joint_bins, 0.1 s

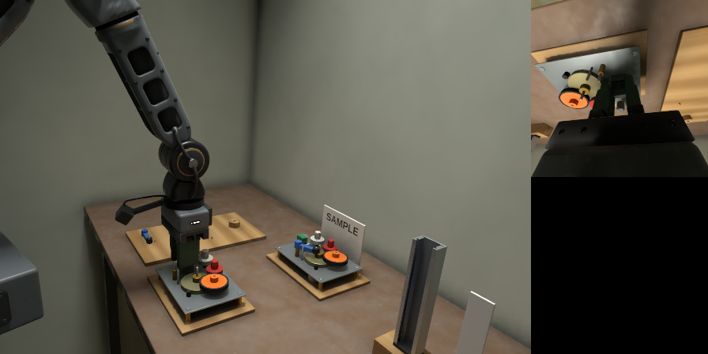R joints 17 32 123 0 25 -3, 415 -111 61, 1 0 -100, 25 97 0, 19. Torso joints 528. Base. Camera 22 -636 422, 72 62 -30, 67 -74 6

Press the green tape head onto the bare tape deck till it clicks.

128 127 129 128 128 128 1 128 128 128 128
